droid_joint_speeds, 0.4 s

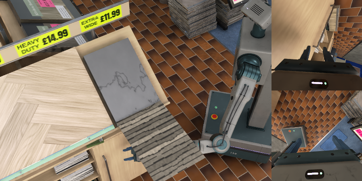R joints 27 108 110 116 -110 21, 352 -529 1022, 0 0 -100, 0 -100 0, 110. L joints 15 53 70 60 -40 10, 666 701 627, 80 11 -59, -35 89 -30, 44. Torso joints 480. Camera 265 1579 2372, 21 -60 -77, -96 -27 -5

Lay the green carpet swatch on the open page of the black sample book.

[0.00, 0.00, 0.00, 0.00, 0.00, 0.00, 0.00, 0.33, -0.03, -0.45, 1.14, -0.01, -0.20, 0.60, 0.000]
